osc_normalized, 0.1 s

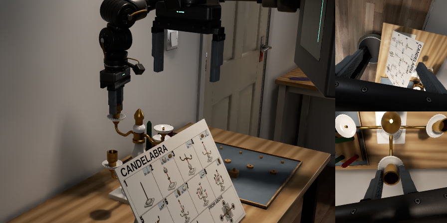R 634 -208 1066, 0 0 -100, 27 96 0, 32. L 419 295 1308, 0 0 -100, 87 -50 0, 110. Camera 399 1167 1507, 5 -95 -31, -100 -7 3

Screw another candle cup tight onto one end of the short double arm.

[0.000, 0.000, 0.000, 0.000, 0.000, 0.000, 0.22, 0.000, 0.000, 0.000, 0.000, 0.000, 0.000, -1.00]
